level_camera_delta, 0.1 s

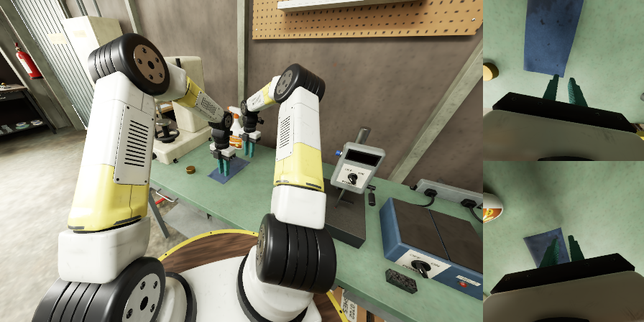R 43 498 779, 0 100 -1, 79 -1 -62, 24. L -84 498 619, 0 100 0, 81 0 -59, 24. Camera 569, 0 57 82, 100 0 0

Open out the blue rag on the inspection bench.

R497505503501497500500 L503506499500501500500
